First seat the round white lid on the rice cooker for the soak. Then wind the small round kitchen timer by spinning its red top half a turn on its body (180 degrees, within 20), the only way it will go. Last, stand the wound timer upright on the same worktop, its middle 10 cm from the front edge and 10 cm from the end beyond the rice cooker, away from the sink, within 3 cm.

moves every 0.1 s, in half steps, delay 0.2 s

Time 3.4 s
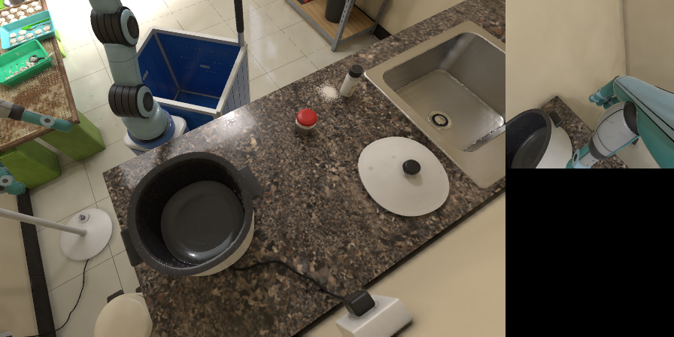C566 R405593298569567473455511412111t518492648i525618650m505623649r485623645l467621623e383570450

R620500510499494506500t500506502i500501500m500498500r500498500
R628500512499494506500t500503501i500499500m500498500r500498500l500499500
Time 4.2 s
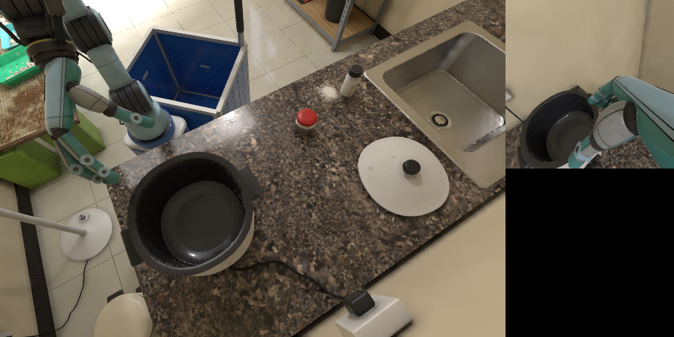C566 R444593302565572476459507409102t518497649i525616650m505618649r485618645l466620624e358567438

R638502510501492504500t500502499i500498500l500496502
R636504510501492504500t500505500i500497500m500497500r500497500l500496502
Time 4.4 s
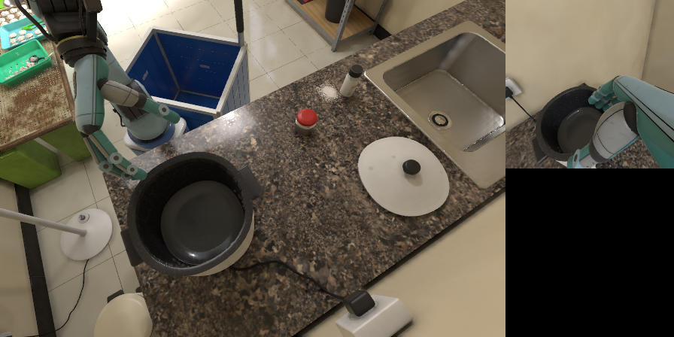C566 R459593304564573478461507408103t518494648i525614649m505615649r485615645l467619625e357564426

R636506510501492504500i500499500m500499500l500496502
R635506512499492504500t500514502i500492501m500495500r500497500l500496502
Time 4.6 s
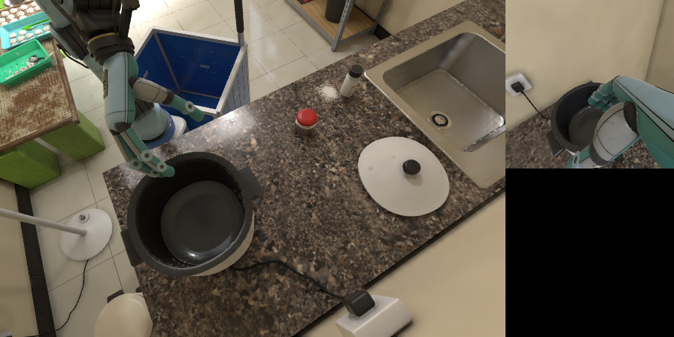C566 R471593305563574479463506407098t518497648i525613649m505613649r485614645l467616626e361562418

R633504513499492504500t500502500i500498500m500499500r500499500l500499500
R633502515499494504500t500502500i500498500m500497500r500496500l500498501
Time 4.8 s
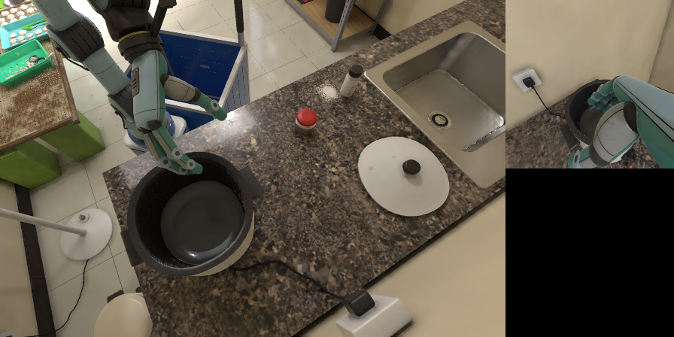C566 R482594306563576481465505407092t518502649i525610649m505612649r485612645l467614627e366561411

R635502514501494504500t500505500i500498500m500497500l500498501
R639504513501494506500t500498500i500500499m500499500r500499500l500496502
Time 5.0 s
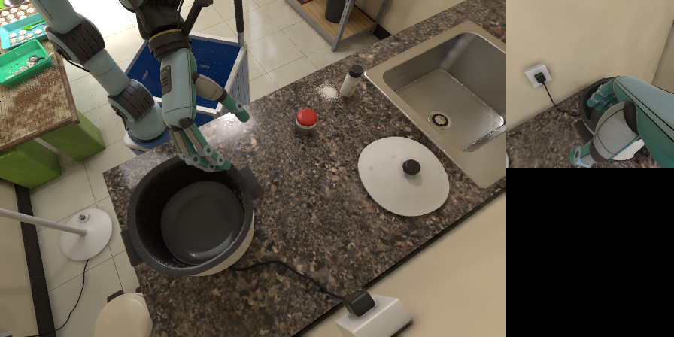C566 R493594308562577481466504406089t518503649i525609649m505610649r485611645l467613627e373560406

R639502513499492506500t500500499i500498500m500498500r500498500
R639500513499492504500t500500499r500496500l500497501
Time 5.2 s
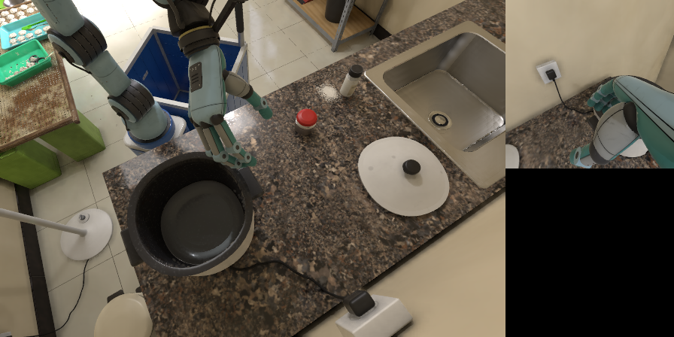C566 R505595309560578483467504406084t518506649i525607649m505608649r485609645l467610628e381560401

R639500511499492504500t500514500i500492501m500495500
R639502511501492504500t499500500i500499500m500499500r500499500l501497501
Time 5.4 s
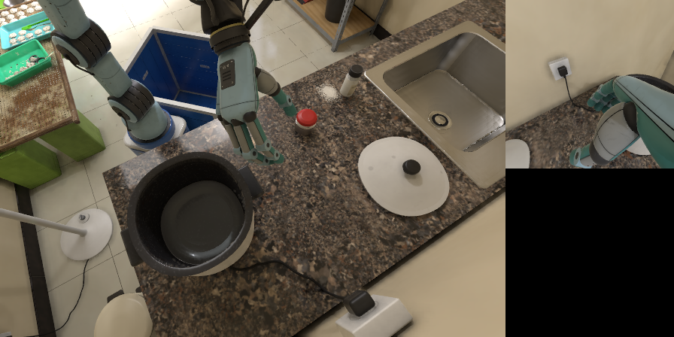C566 R517595310559579484469503405084t518505648i525606649m505607649r485607645l467608629e391560396

R639504511501492504500t499500500i500498500m500497500r500498500
R637504514499494504500t500500499i500501500m500499500r500496500l500497500
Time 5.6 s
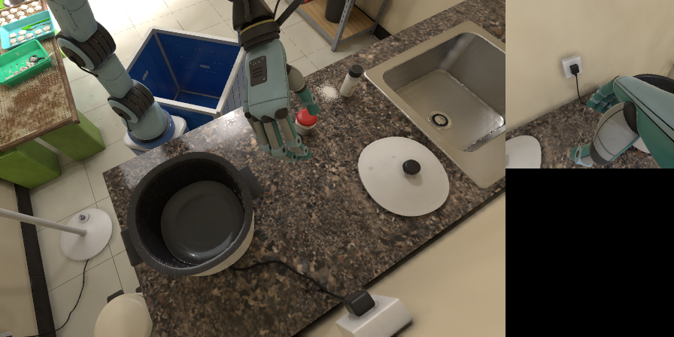C566 R529595312558580485471503404074t518512648i525602650m505605649r485605645l467607630e401562393

R638506516499494504500t501516499i500493500m500496500l500498500
R636516516499494504500t501500500i500499500m500498500
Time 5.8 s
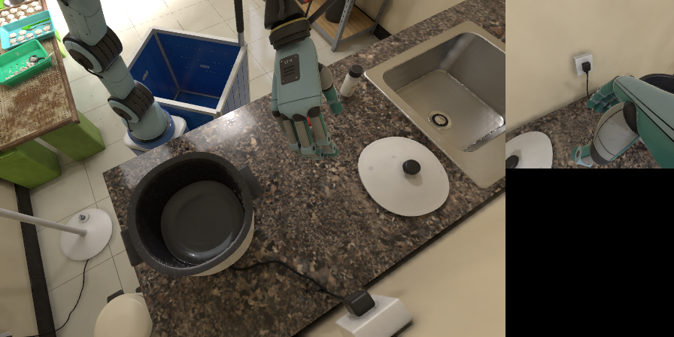C566 R541595313557581486473502404077t517509648i525603650m505604649r485604645l468605630e411564390

R633524513499492504500t500499500i500502499m500499500r500498500l500499500
R628536512499492504500t500494500i500500499m500498500
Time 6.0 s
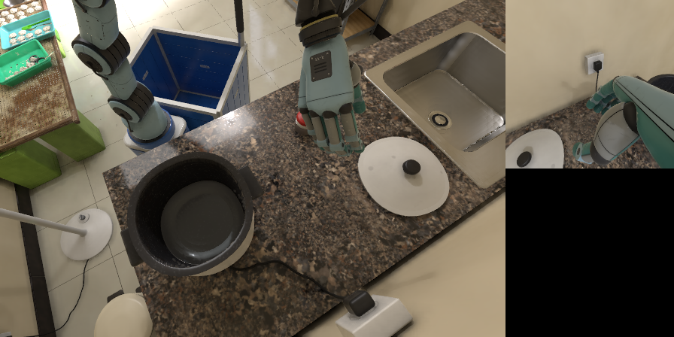C566 R552596314555582487475502403066t518517648i525599650m505602649r485602645l467604630e422568387

R626548508499492504500i500498500
R619562508499494504500
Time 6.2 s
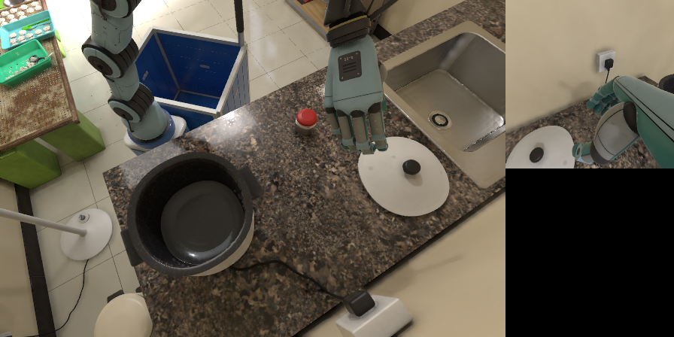C566 R561598315554583488476501403071t518513648i525602649m505602649r486601645l467603630e428570386

R611576506499494504500
R597590503501494504500
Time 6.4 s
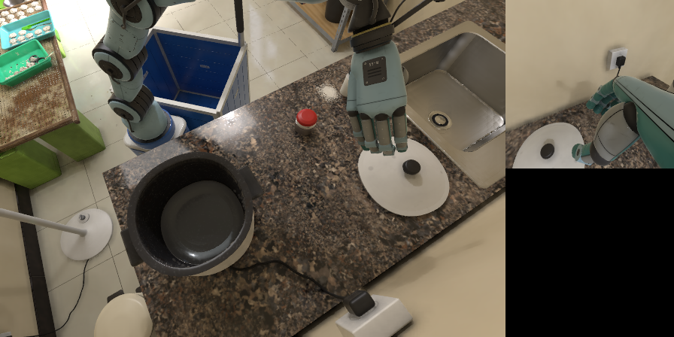C566 R571602316553584489478501402071t518512648i525600649m505600649r486600645l467603630e438575384

R584596500501494504500
R567598498501494504500
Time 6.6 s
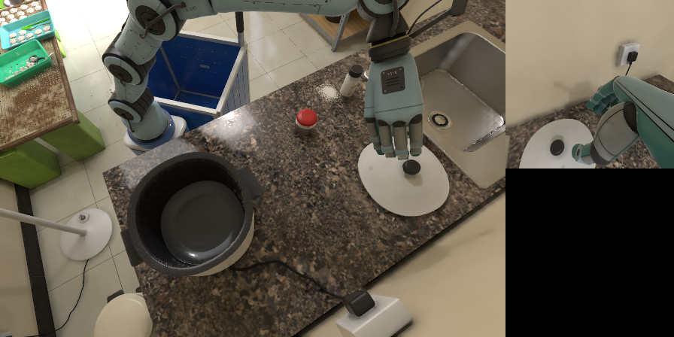C566 R581609317551585489480500402070t518512648i525600649m505600649r486600645l467603630e448581383

R553594497499494502500
R536582497499496502500
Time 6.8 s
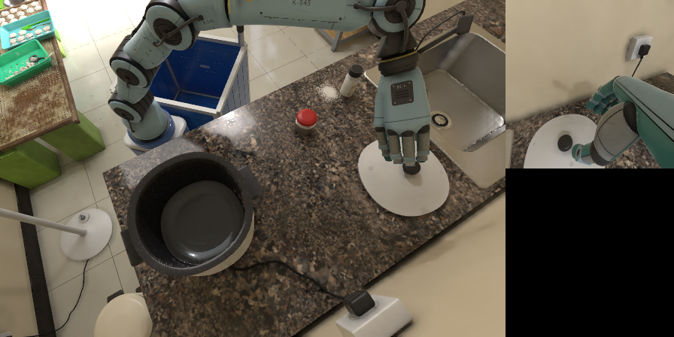C566 R589620317550586491482500402070t518512648i525600649m505600649r486600645l467603630e458589381

R526566498499496502500
R516548498
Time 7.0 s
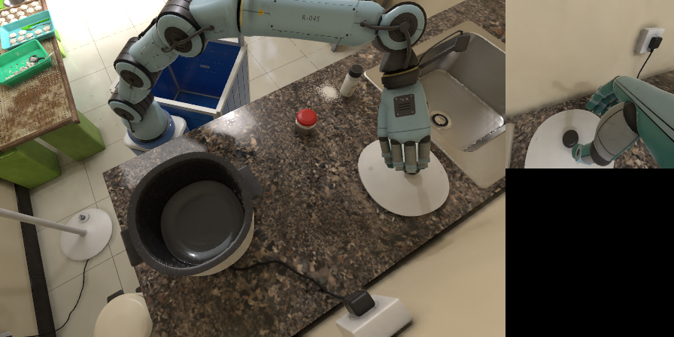C566 R593627317549587491483500401070t518512648i525600649m505600649r486600645l467603630e461592380

R508528498
hold
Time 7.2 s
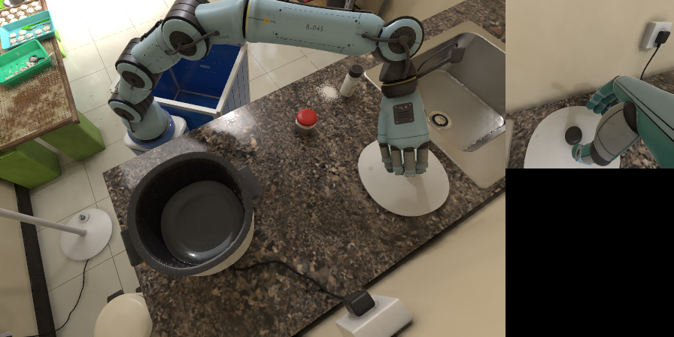C566 R595632317549587492484499401070t518512648i525600649m505600649r486600645l467603630e462594380

hold
hold
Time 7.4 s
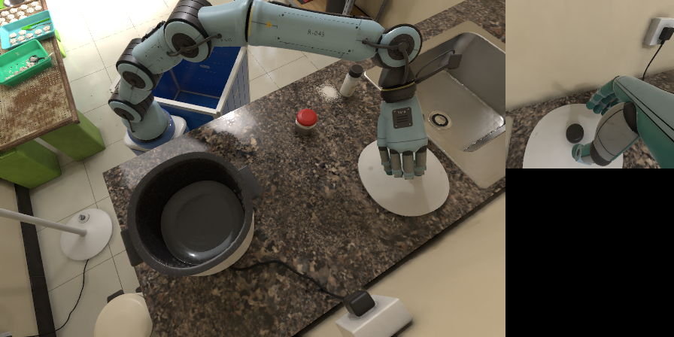C566 R595633317549587492484499401070t518512648i525600649m505600649r486600645l467603630e462594380

hold
R511520502t500503500i500497500m500496500r500497500l500497500
R523540501t500506500m500498500r500494500l500495500
R533556498t501520498i500490499m500495499l500495500
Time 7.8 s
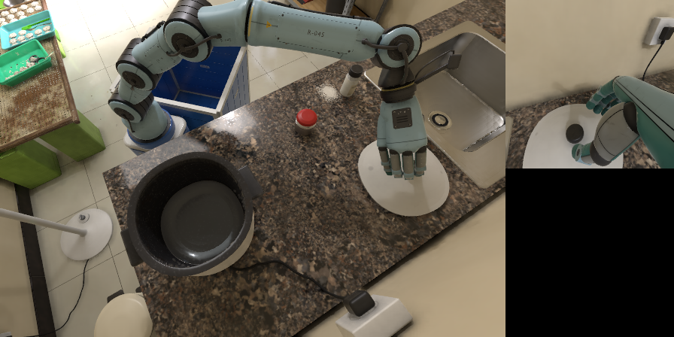C566 R595633317549587492484499401070t518512648i525599649m505600649r486600645l467602630e463594380

R532554496t500501500i500498500m500498500r500499500l500500499
R526546496t500502500i500498500m500498500r500499500l500499500
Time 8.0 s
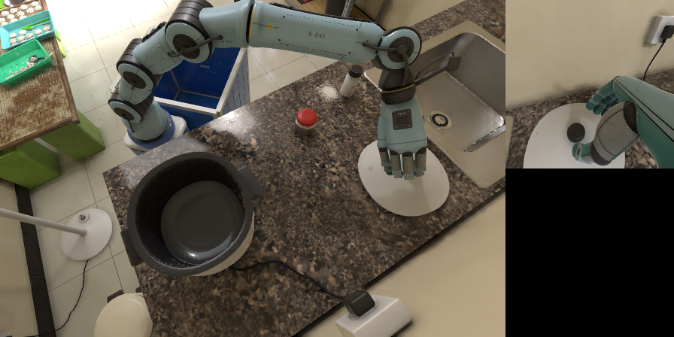C566 R597636317549587492484499401065t518514648i525597649m505598649r486597645l467599630e464596380

R520536497t499497501i500499500r500498500
R512524497t500502500i500495500m500496500r500495500l500495500
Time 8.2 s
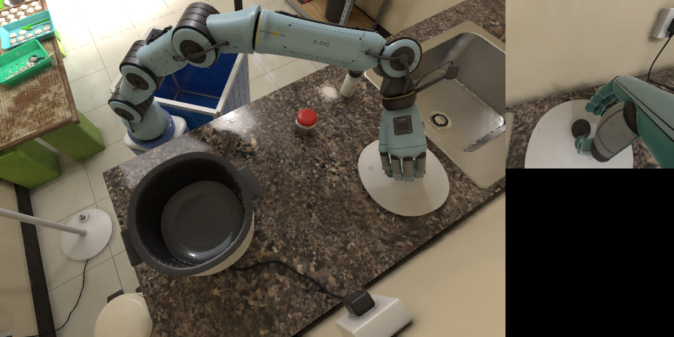C566 R600642316549587492484499401055t518522647i525593649m505596649r486595645l467598630e468600379

R506512499t500503500i500494500m500494500r500494500l500494500
Rt500504500m500491500r500492500l500492500
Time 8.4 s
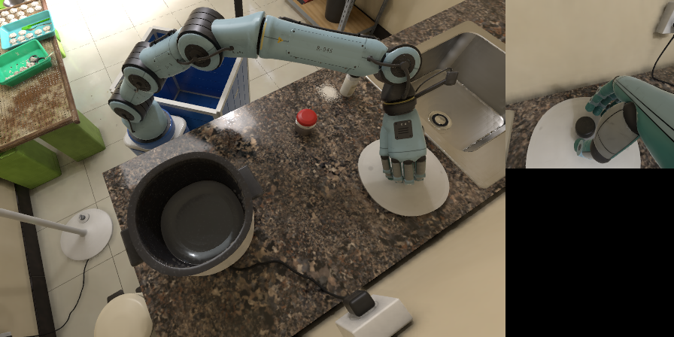C566 R602645316548587492484499401055t518521648i525592649m505595649r486594645l467597630e469602379

Rt500505500i500495500m500490500
R502502500t500507500i500493500m500490500r500494500l500493500
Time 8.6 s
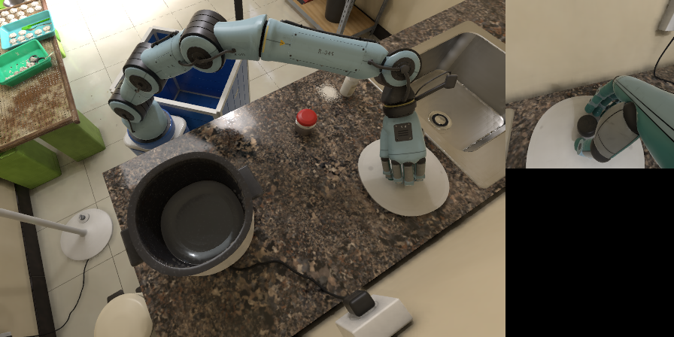C566 R602646316549587492484499401048t518523648i525588649m505590649r486589645l467592630e469602379

R502502500t500509500m500497500r500492500l500492500
Rt500505499i500497499m500499499r500495500l500495500
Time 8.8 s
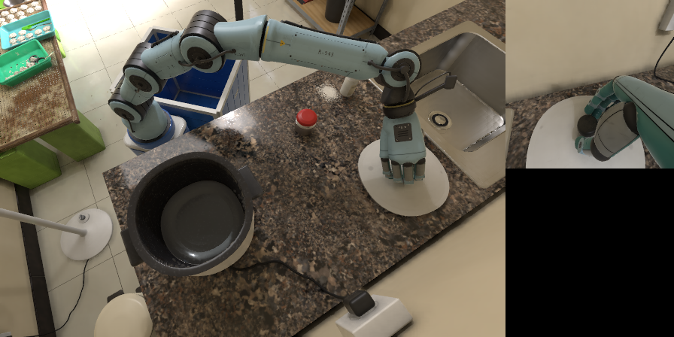C566 R602646316549587492484499401041t518526648i525585649m505584649r486585645l467588630e469602379

Rt502522494i500490497m500495498
Rt503537486i499481494m500489496
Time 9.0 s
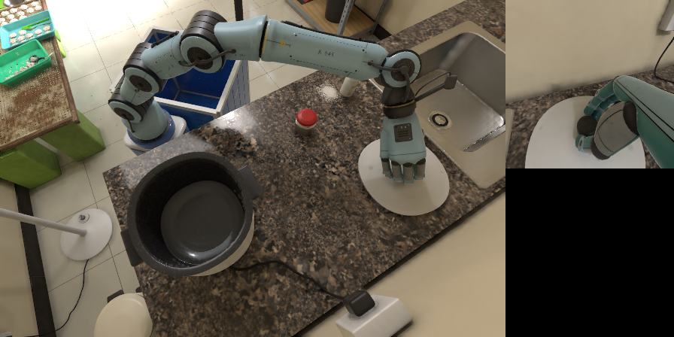C566 R602646316549587492484499401039t518527648i525583650m505583649r486580645l467582630e469602379

Rt503533489i499483495m500490497
Rt502529491i499482496m500489497r500498500l500498500
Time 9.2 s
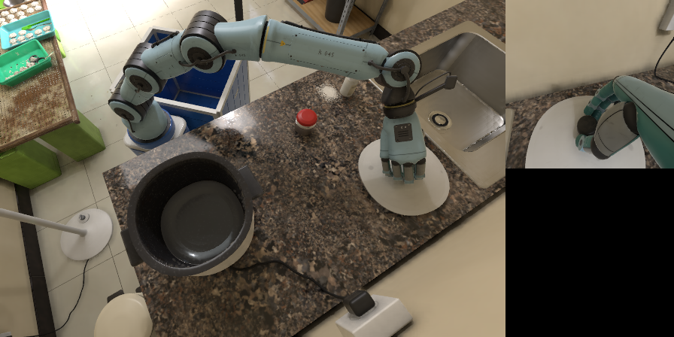C566 R602646316549587492484499401037t519529648i525583649m505583649r486579645l467582630e469602379

R498498500t503532489i500480495m501488497
R496478499502506500500t503537487i500477494m501486496
R493454498502512500500t503536487i499478494
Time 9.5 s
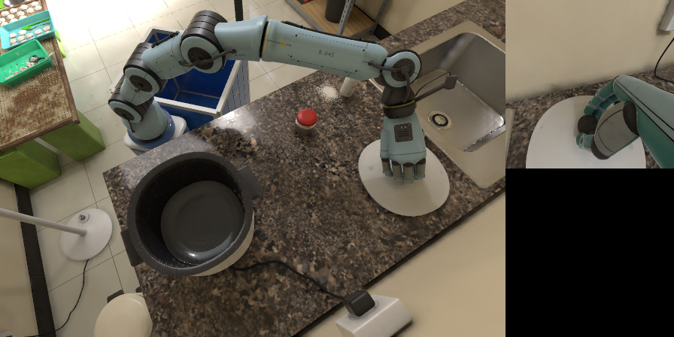C566 R602646316549587491484499401036t518530647i525584649m505583649r486578645l467580630e469602379

R481422496500518500500t503530490i499481495m500488496
R462400495500522500500t505535488i499479494m500486496
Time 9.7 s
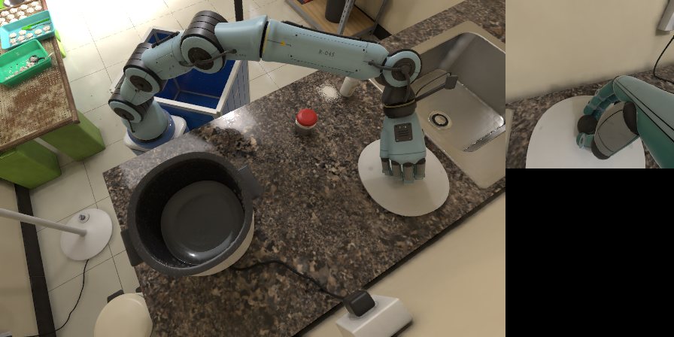C566 R602645316548587491482500402036t517530647i526583649m505584650r486577645l467580630e470603379

R436394489500528500500t505539485i499476493m500485495
R416400484500530500500t506541484
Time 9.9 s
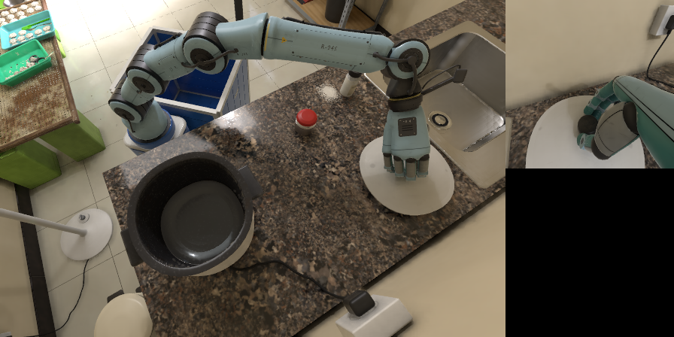C566 R600637315548587488476500403036t517530647i525583649m505584650r486577645l467580630e470602379

R400408477500532500500i499475492
R393412475500532502500t506540484m501484494
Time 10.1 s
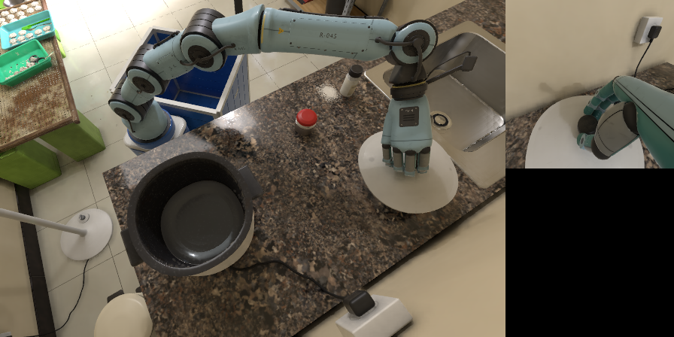C566 R593628313547587484467500406035t517531647i525584649m504584650r486577645l467580630e468599379

R389418474500532502500
R389420474500534502500
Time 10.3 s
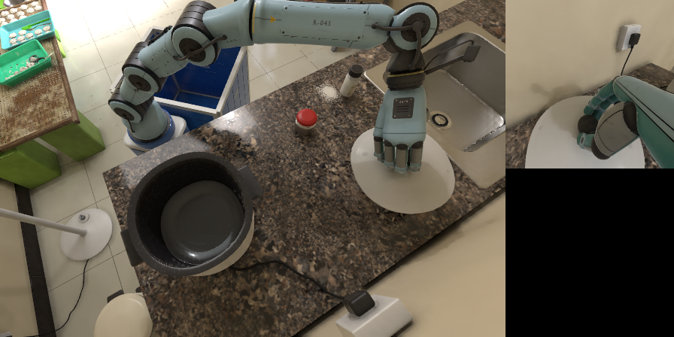C566 R584621311545587480459500409035t518531647i525584649m504584650r486577645l467580630e464595379

R387422476500534502500
R389424476500534502500
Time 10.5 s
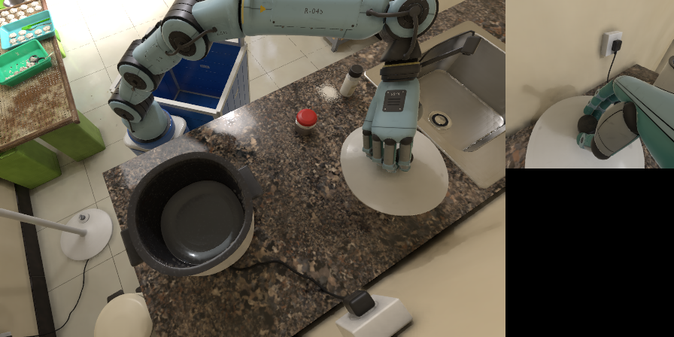C566 R575615308543587476450500413035t518531647i526584649m504584650r486577645l467580630e459591379

R386430472500532502500
R385434468500532502500
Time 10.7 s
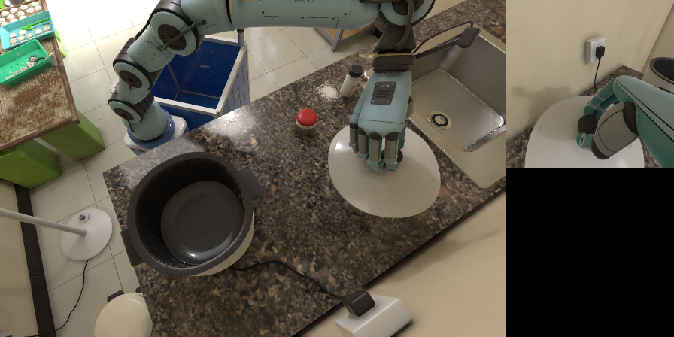C566 R566609306540587472442500419035t518531647i526584649m504584650r486577645l467580630e455587379

R381440469500532502500
R377444470500534502500
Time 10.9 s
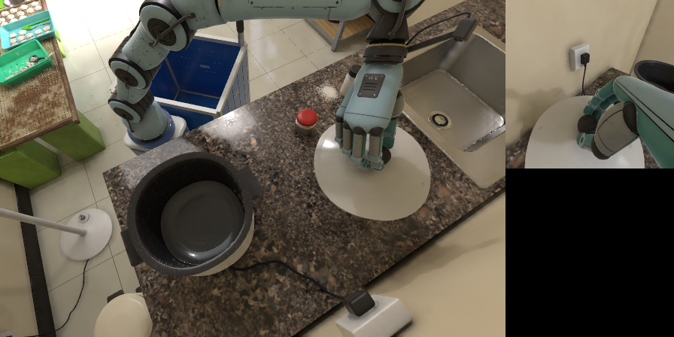C566 R558605303538587469436500423035t518531647i526584649m504584650r486577645l467580630e453585379

R374450471500534502500
R374454471500534502500
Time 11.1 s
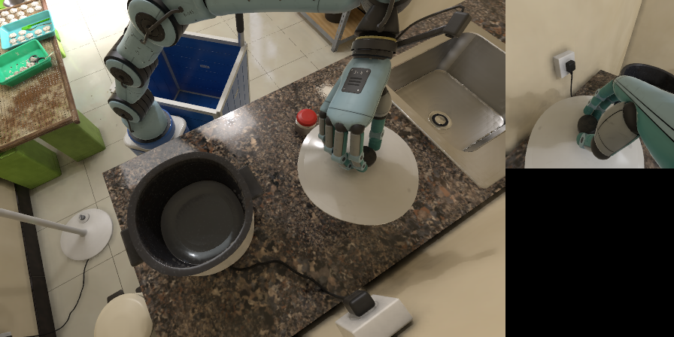C566 R546599300534587465428500431035t518531647i526584649m504584650r486577645l467580630e446581379

R374460471500534502500
R372466472500534502500
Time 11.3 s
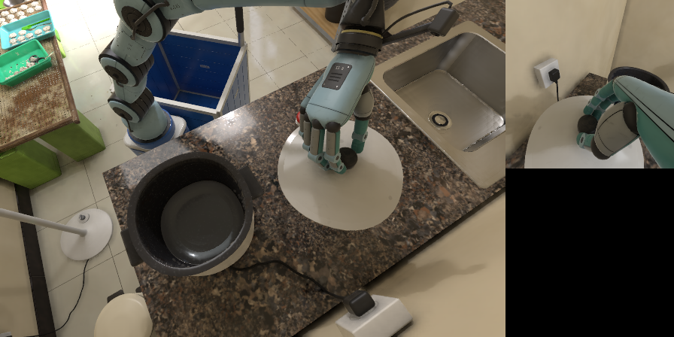C566 R535595297530588462421500438035t518531647i526584649m504584650r486577645l467580630e441577378

R369472470500534502500
R367480471502532501500
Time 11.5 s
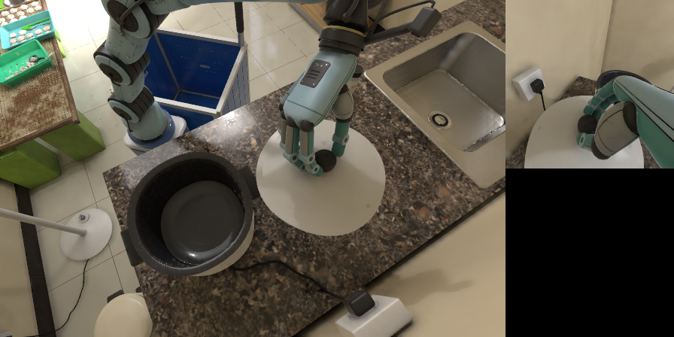C566 R524592294526588459416500446035t518531647i526584649m504584650r486577645l467580630e436575378

R367484469502532501500
R368486466500534502500
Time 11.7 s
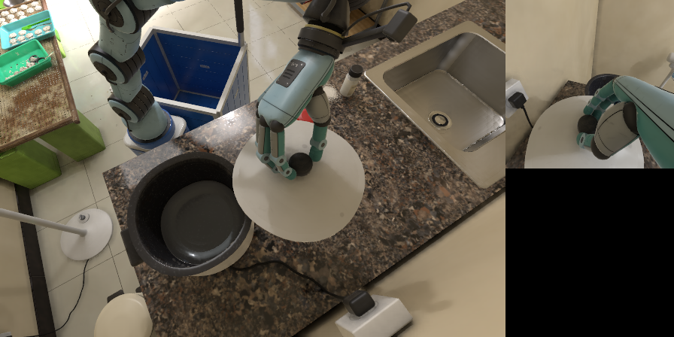C566 R513590291522588458411500454035t518531647i526584649m504584650r486577645l467580630e430572378

R368488466500534502500
R371492468500534502500
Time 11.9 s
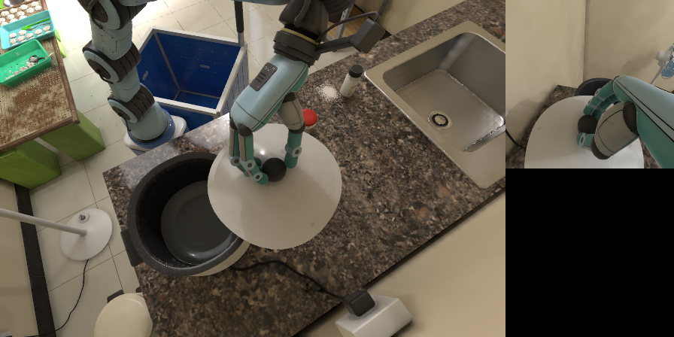C566 R501590288518588456407501463035t518531647i526584649m504584650r486577645l467580630e425570378

R376500471500532502500
R386506472500528502500
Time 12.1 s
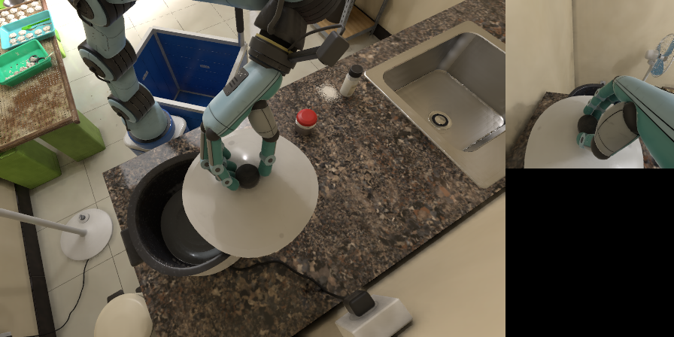C566 R490589285514588455404501472035t518531647i526584649m504584650r486577645l467580630e420568378

R402514477500526502500
R419518481500522502500
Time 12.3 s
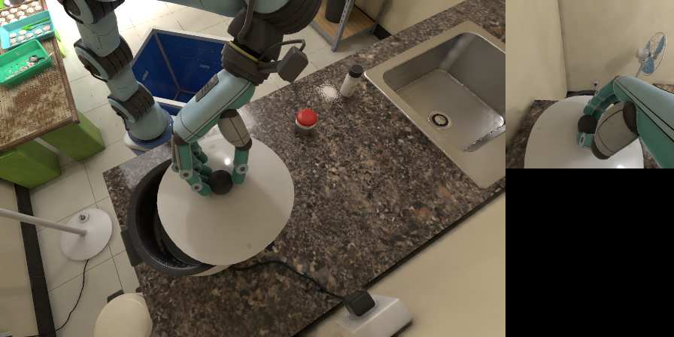C566 R480590282509588454402500481035t518531647i526584649m504584650r486577645l467580630e415567378

R439524486500518502500
R456524490500514502500
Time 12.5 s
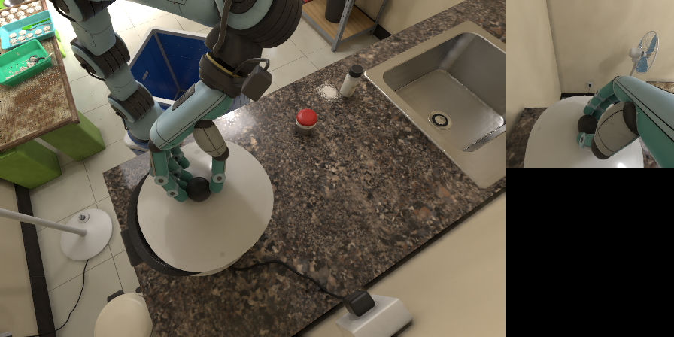C566 R472591280506588453401500487035t518531647i526584649m504584650r486577645l467580630e412566378

R472516495
hold
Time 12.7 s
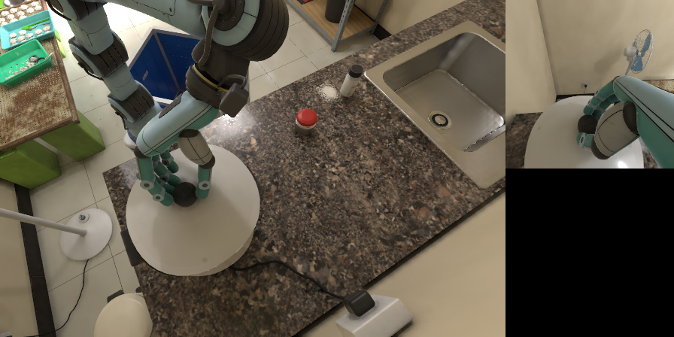C566 R468594279504588453400500492035t518531647i526584649m504584650r486577645l467580630e411566378

hold
hold
